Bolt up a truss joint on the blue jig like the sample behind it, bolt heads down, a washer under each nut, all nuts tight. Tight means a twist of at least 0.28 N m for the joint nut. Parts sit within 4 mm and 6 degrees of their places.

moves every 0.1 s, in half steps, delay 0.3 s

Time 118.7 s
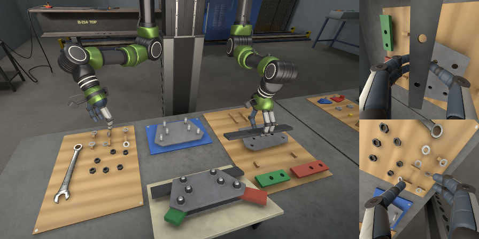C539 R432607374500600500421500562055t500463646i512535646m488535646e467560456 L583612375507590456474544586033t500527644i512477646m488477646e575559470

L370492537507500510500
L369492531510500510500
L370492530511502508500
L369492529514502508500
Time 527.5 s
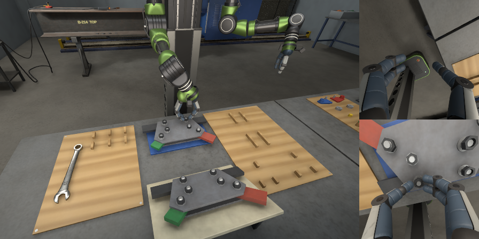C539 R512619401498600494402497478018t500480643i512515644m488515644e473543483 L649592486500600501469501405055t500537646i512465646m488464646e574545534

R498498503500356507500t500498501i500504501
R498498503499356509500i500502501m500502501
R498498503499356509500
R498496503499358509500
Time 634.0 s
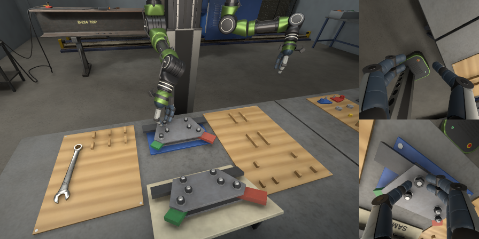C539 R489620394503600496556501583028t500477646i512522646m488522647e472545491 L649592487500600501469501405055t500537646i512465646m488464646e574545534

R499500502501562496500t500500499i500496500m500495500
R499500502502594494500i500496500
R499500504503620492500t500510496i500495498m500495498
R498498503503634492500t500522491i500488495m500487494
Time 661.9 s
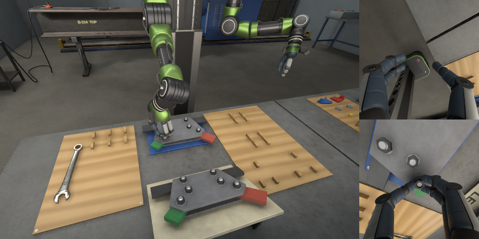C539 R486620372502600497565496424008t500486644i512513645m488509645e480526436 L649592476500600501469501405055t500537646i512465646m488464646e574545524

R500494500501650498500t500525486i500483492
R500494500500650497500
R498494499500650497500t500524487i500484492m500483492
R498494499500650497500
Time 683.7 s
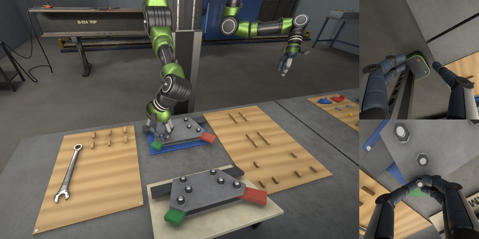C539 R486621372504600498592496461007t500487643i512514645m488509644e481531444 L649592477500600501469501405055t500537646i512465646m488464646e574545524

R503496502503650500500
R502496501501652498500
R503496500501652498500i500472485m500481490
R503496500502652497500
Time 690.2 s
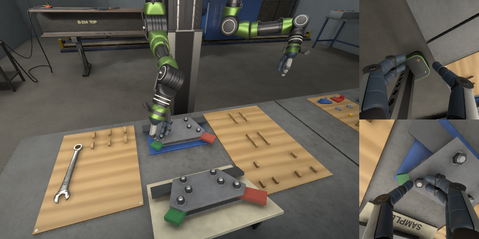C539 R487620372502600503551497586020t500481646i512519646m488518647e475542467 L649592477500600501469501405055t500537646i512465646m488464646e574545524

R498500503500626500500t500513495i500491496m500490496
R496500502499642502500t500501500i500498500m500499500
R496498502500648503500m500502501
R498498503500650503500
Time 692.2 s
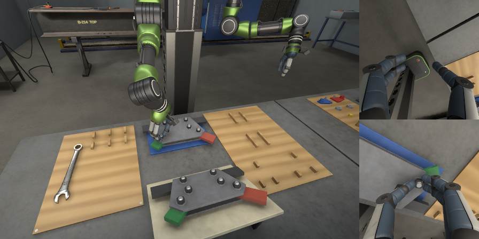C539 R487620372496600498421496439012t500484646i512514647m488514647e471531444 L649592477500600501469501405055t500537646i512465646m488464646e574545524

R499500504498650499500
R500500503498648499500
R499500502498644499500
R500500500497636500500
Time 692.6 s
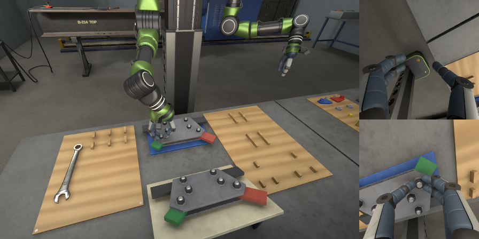C539 R487620372496600502402496517012t500485646i512514647m488515647e470539458 L649592477500600501469501405055t500537646i512465646m488464646e574545524

R500500500496604499500
R501500498494564501500
R498498499
hold
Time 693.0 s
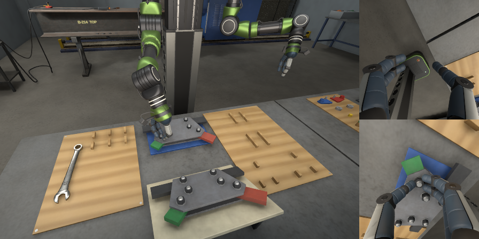C539 R487620372498600505442495581012t500485646i512514647m488514647e471542468 L649592477500600501469501405055t500537646i512465646m488464646e574545524

hold
Ri500499499
hold
Rt500499500i500500499m500501500
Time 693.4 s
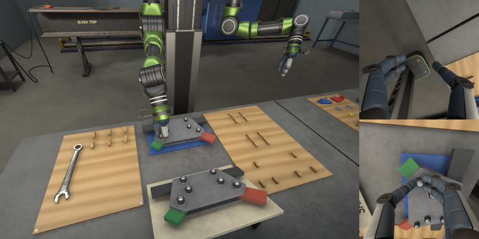C539 R487620372499600503458497591012t500485646i512514647m488514647e471542469 L649592477500600501469501405055t500537646i512465646m488464646e574545524

R499496502500498500500t500492499i500508499m500509500
R498492503500496500500t500491499i500509499m500510500
R498492503500472500500i500507500m500507500
R499494504500440500500t500498500i500502501m500502500
R500496503500414500500
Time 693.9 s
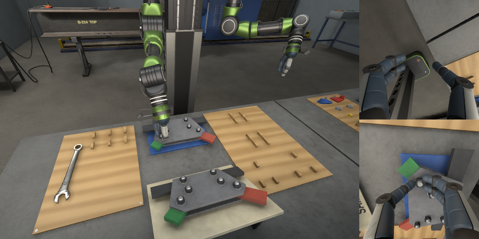C539 R487620372499600503459497591017t500482646i512516646m488516647e471542469 L649592477500600501469501405055t500537646i512465646m488464646e574545524

R502498501501398498500
R501498498500392497500
R501496498500390497500
R501498498500404497500
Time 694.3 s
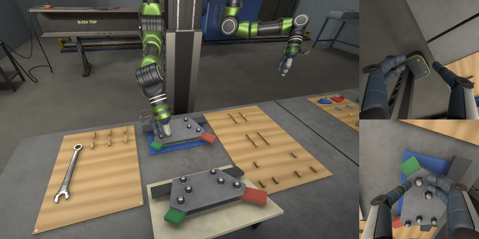C539 R487619372497600503432496574029t500476645i512523647m488523647e470542466 L649592477500600501469501405055t500537646i512465646m488464646e574545524

R502502501500424497500
R502502501500450497500
hold
R499500502500488500500
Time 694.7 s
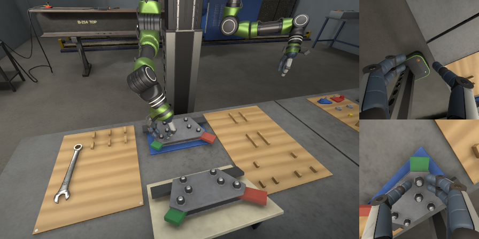C539 R487619372496600502405496531029t500476645i512522647m488523647e470539460 L649592477500600501469501405055t500537646i512465646m488464646e574545524

hold
hold
R499498502
Rt500501500i500498500m500498500
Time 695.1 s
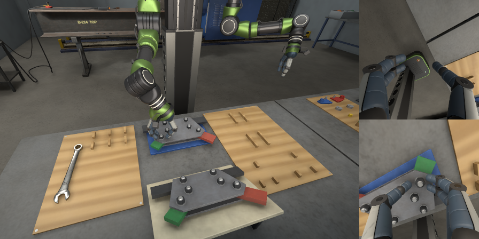C539 R487620372497600501401497510029t500476645i512522647m488523647e469538456 L649592477500600501469501405055t500537646i512465646m488464646e574545524

R499498502500490500500t500504500i500494500m500495500
R497500500498474499500m500495500
R497502500t500504501i500494500m500495500
R497502500498490499500t500504501i500496500m500495500
R497502500500530500500t500505500
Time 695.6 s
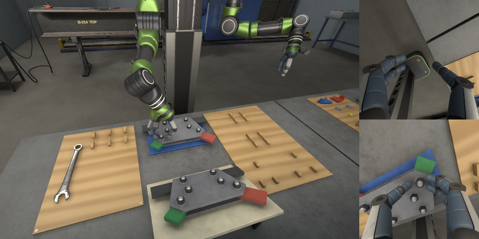C539 R487620372497600501400497508026t500478645i512520647m488521647e469538456 L649592477500600501469501405055t500537646i512465646m488464646e574545524

R497500500500574500500t500506497i500494498m500495498
R499500502500610500500t500514494i500488496m500489496
R500498503500628500500t500516493i500486495m500487495
R500496503498634499500m500487495
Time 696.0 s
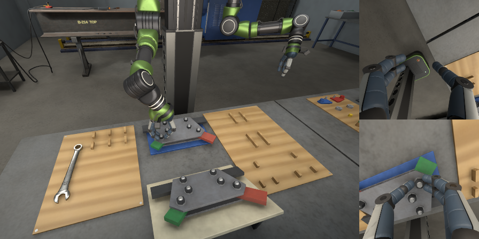C539 R487620371497600500400497507014t500483646i512514647m488515647e469538456 L649592477500600501469501405055t500537646i512465646m488464646e574545524

R500496503498634499500t500513495i500494498
R503496502496608499500t500512495i500497498m500488495
R503498502496568499500t500510496i500500499m500490496
R503498502496534499500t500508497i500501500m500491497
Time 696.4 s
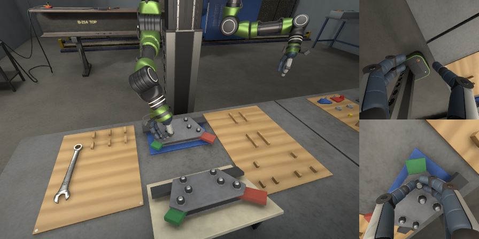C539 R486620372497600504427495568007t500486644i512506645m488514646e470542466 L649592477500600501469501405055t500537646i512465646m488464646e574545524

hold
Rt500509497m500487495
Ri500499500m500486495
hold
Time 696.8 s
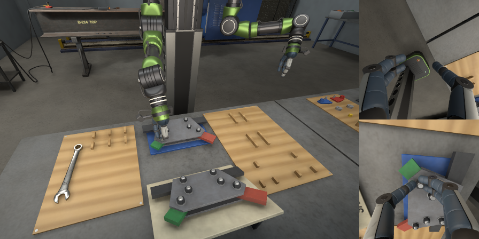C539 R486620371499600503457497590008t500486644i512507645m488515647e471542469 L649592477500600501469501405055t500537646i512465646m488464646e574545524

Rt500508497i500501500m500490496
R502498504t500504499i500501500m500495499
R498496503501498498500t500499500i500500499m500499500
R498496503501496498500t500498500i500502500m500501500
R498494503t500497500i500503500m500502500
R499492502t500497499i500504500m500504499
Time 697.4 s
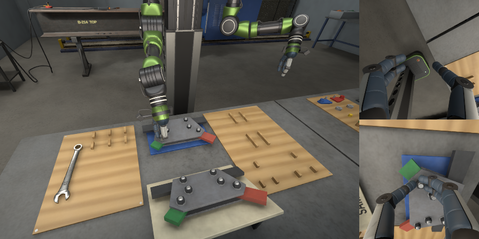C539 R486620371499600502459497591008t500486644i512507645m488516647e471542469 L649592477500600501469501405055t500537646i512465646m488464646e574545524

R499490502t500493500i500513501m500507499
R499490502i500515501m500505499
Rt500495501i500512501m500503500
Ri500505501
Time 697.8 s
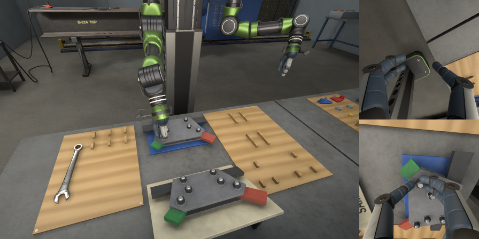C539 R486620371499600503457497590014t500483644i512510645m488519647e471542469 L649592477500600501469501405055t500537646i512465646m488464646e574545524

R498498503i500501501
hold
hold
R499500502i500499500m500499500
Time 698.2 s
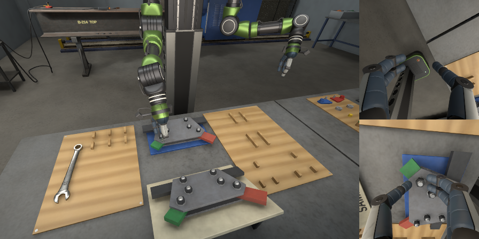C539 R486618371499600503457497590030t500476645i512524647m488524647e471542469 L649592477500600501469501405055t500537646i512465646m488464646e574545524

R502504504500498500500t500502499i500498499m500498499
R506508505499496502500t500507498i500494498m500494498
R506504505499494502500t500502500i500497500m500498500
R505498504499488502500t500506498i500494499m500494499
R500496503500456500500t500496501i500503501m500502501
R499496502500418500500i500503501
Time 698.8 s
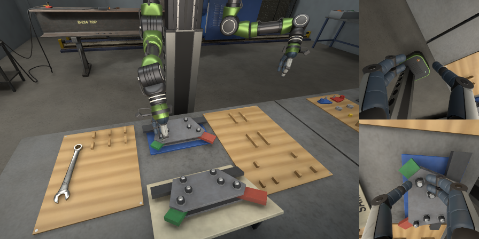C539 R486619371499600503456497590025t500478644i512521646m488521646e471542470 L649592477500600501469501405055t500537646i512465646m488464646e574545524

R499498502500390500500
R500498500500374500500
R501496498500368497500
R500496500500366497500
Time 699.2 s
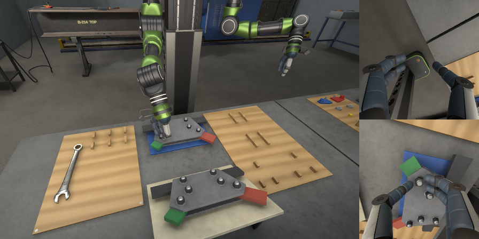C539 R487619372497600503440496580025t500478645i512520646m488520646e471542468 L649592477500600501469501405055t500537646i512465646m488464646e574545524

R500496500500368497500
R500496500500368497500
R499496502501368498500
R500496503503366500500
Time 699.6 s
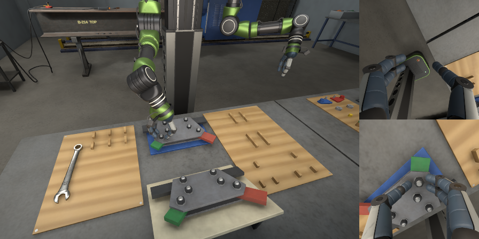C539 R487619372496600500401496514028t500477645i512522647m488522646e469538456 L649592477500600501469501405055t500537646i512465646m488464646e574545524

R500496503503366500500
R500496503503366500500
R499496504503368500500
R499496504503368500500
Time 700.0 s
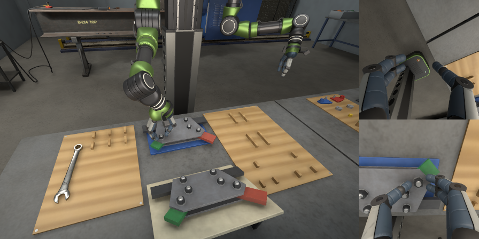C539 R487619372497600497417496444028t500477645i512522647m488522646e471531443 L649592477500600501469501405055t500537646i512465646m488464646e574545524

R499496504503368500500
R499498504502372501500
R499500504502396501500
R501502506502426501500
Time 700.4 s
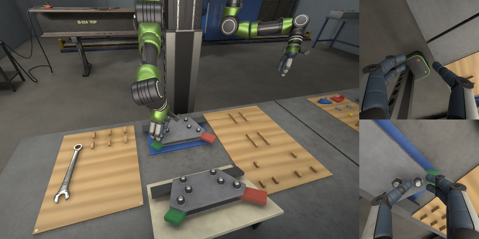C539 R487619372499600496466496406028t500477645i512522647m488522646e474526436 L649592477500600501469501405055t500537646i512465646m488464646e574545524

R499502504502458501500
hold
hold
hold
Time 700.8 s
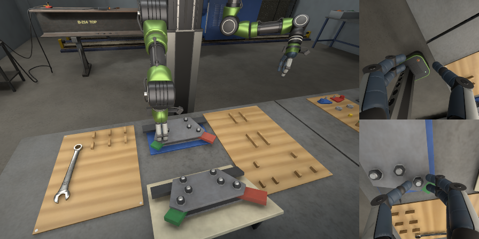C539 R487620372501600497529497404028t500477645i512522647m488522646e479523433 L649592477500600501469501405055t500537646i512465646m488464646e574545524

hold
hold
R496500502500498500500
R493500503500496500500
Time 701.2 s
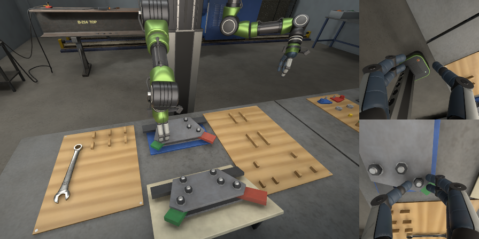C539 R487620372501600497534497406028t500477645i512522647m488522646e479523432 L649592477500600501469501405055t500537646i512465646m488464646e574545524

hold
hold
R498498503
hold
hold
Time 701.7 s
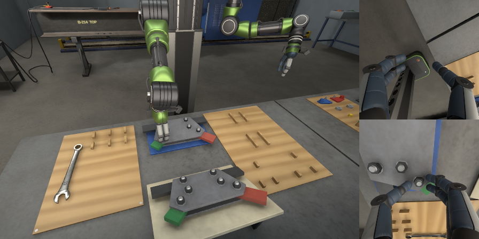C539 R486620372501600498536497407028t500477645i512522647m488522646e479523432 L649592477500600501469501405055t500537646i512465646m488464646e574545524

hold
R499498504499500502500t500507500i500491500m500492500
R499500504499502502500t500511500i500490500m500490500
R499500504499508502500i500494500m500495500
R498500503500516500500t500504501m500495500
R498500503500536500500t500507497i500492497m500494498
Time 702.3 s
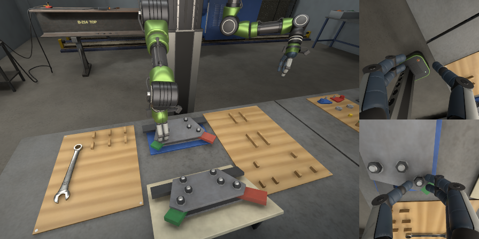C539 R486620372501600497536497407021t500480645i512518647m488518647e479523433 L649592477500600501469501405055t500537646i512465646m488464646e574545524

R499500502500552500500t500523487i500478490m500482491
R500500503500546500500t500535476i500468483m500472484
Rt500530481i500471486m500478489
Rt500523486i500475488m500490496
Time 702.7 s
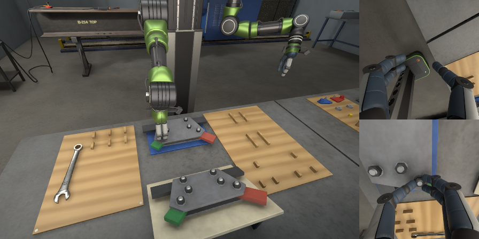C539 R486620373500600497525497403008t500487645i512514647m488511646e478523432 L649592477500600501469501405055t500537646i512465646m488464646e574545524

Rt500519490m500495499
R501504496t500517492i500475488m500499501
Rt500514494i500477489m500502502
Rt500510495i500483492
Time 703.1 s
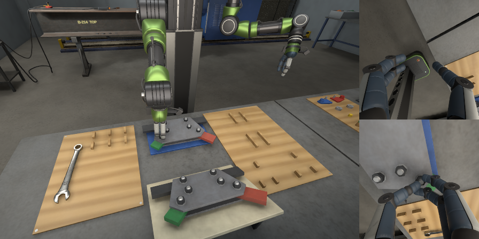C539 R486620373499600498509498400000t500495640i512514648m488493637e477522432 L649592477500600501469501405055t500537646i512465646m488464646e574545524

R498506499t500504498i500494498m500501500
R497506498498498499500t500500499i500501500m500500499
R496504499t500499500i500503501m500502500
R496502499t500498500i500503500m500504501
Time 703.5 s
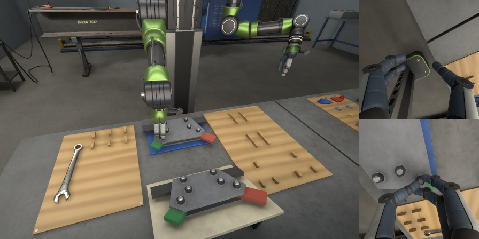C539 R486619373499600498509498400000t500493641i512513647m488493638e477522432 L649592477500600501469501405055t500537646i512465646m488464646e575545524

R497498500498498499500t500497500i500503500m500506501
R497494500t500488503i500509499m500521506
Rt500487505i500507499m500525509
Rt500487505i500504499m500525509
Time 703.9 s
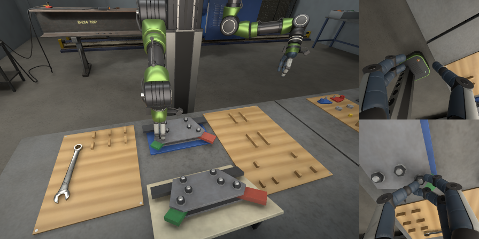C539 R486619373499600498509498400000t500492640i512518648m488493637e477523432 L649592477500600501469501405055t500537646i512465646m488464646e575545524

Rt500493502m500514504
Rt500496501i500499500m500507502
Rm500504501
hold
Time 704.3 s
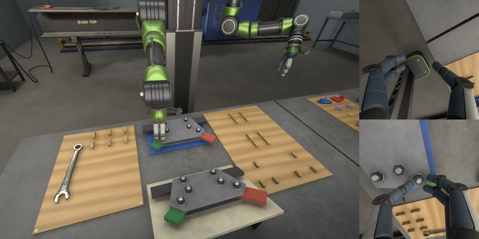C539 R485619372500600497510497401024t500479645i512524647m488517645e477524433 L649592477500600501469501405055t500537646i512465646m488464646e574545524

R499498502500498500500t500501500i500499500m500500501
R504498501500488500500t500501500m500500501
R509496501500472500500
R508496503500442500500
R503498502500418500500m500500499
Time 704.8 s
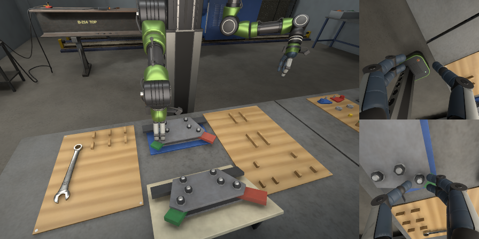C539 R485619373500600497510497401029t500476645i512523647m488522647e477524433 L649592477500600501469501405055t500537646i512465646m488464646e574545524

R500504503500418500500
R500508503500434500500
R499508502500460500500
hold
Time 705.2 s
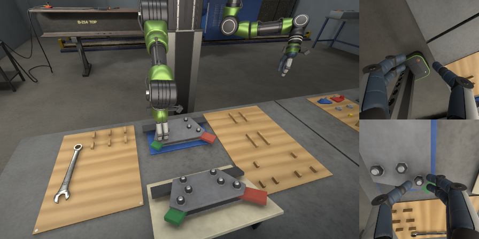C539 R486619372501600497541497409028t500477645i512523647m488522647e479525435 L649592477500600501469501405055t500537646i512465646m488464646e574545524

R499502502
hold
hold
hold
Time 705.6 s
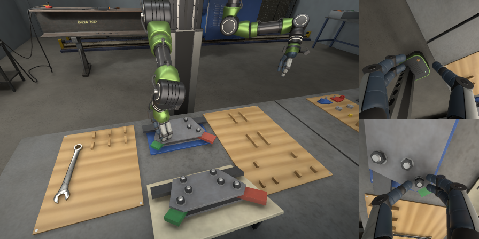C539 R486620372502600498560497420028t500477645i512523647m488522646e480525435 L649592477500600501469501405055t500537646i512465646m488464646e574545524

hold
R498500503499500502500
hold
R498502503
Rt500499500
hold
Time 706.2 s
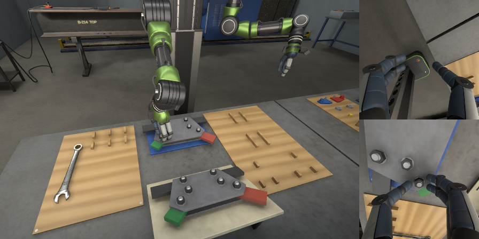C539 R486620372501600498561497421028t500477645i512523647m488522646e480525435 L649592477500600501469501405055t500537646i512465646m488464646e574545524

hold
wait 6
Rt500498501i500487500m500486501
Rt500513501i500485500
Rt500517500m500488500
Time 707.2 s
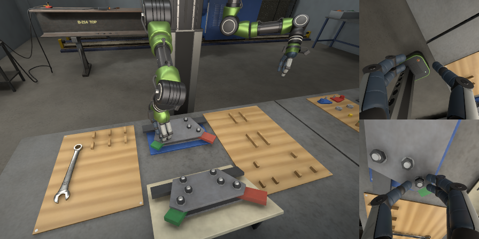C539 R486620372501600498561498421029t500476645i512523647m488522646e481525435 L649592477500600501469501405055t500537646i512465646m488464646e574545524

Rt500517499i500494499
R499502502t500509499i500496499
R499502502t500503499
Rt500500499i500495499m500497499
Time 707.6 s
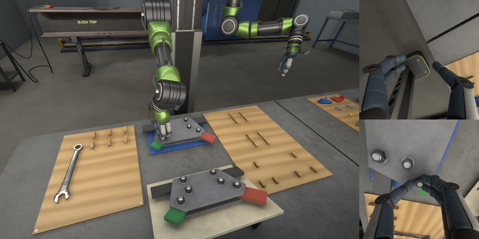C539 R486620372501600498561498421009t500484646i512511647m488511648e481525435 L649592477500600501469501405055t500537646i512465646m488464646e574545524

Rt500499498i500495498
Ri500496499m500498499
Ri500495498
Rt500503499i500494497
